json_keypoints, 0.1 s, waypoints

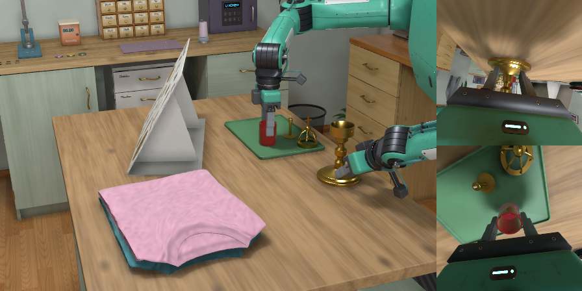R 568 29 51, 0 -1 -100, -18 98 -1, 50. L 381 282 33, 36 -71 -61, 89 45 0, 45. Camera 639 1604 646, 4 -92 -38, -100 -4 -2
{"right": {"points": [567.9, 29.7, 171.3, 574.4, -5.4, 51.5, 562.1, 63.6, 51.1]}, "left": {"points": [337.1, 367.0, 105.5, 409.8, 297.0, 32.8, 351.7, 267.3, 32.6]}}

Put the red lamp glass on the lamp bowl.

{"right": {"points": [568.3, 29.4, 171.4, 574.5, -3.0, 51.5, 563.1, 61.2, 51.3]}, "left": {"points": [337.5, 367.0, 100.8, 409.6, 297.7, 26.9, 351.7, 268.2, 26.7]}}
